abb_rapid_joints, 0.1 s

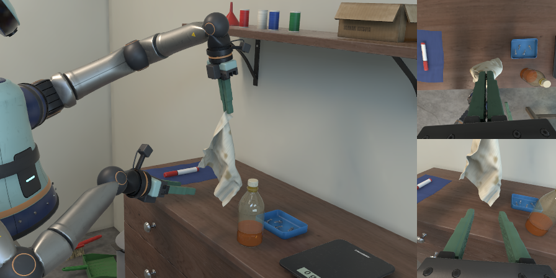R joints 44 7 -66 102 -163 44 28, 459 189 116, 53 78 -32, 83 -56 0, 45. L joints 119 39 -98 65 -87 105 71, 545 339 302, 15 17 -97, 75 -67 0, 2. Torso joints 305. Camera 727 -935 581, -17 95 -28, 98 19 3
T_ROB_R: MoveAbsJ [43.9,7.3,-66.1,102.1,-163.3,43.7,28.5], vmax, fine, tool0;
T_ROB_R: g_MoveTo 44.8;
T_ROB_L: MoveAbsJ [119.1,39.2,-98.0,64.6,-87.1,105.0,70.9], vmax, fine, tool0;
T_ROB_L: g_MoveTo 1.9;
Set_torso [304.9];

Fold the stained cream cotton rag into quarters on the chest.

T_ROB_L: g_MoveTo 0.0;
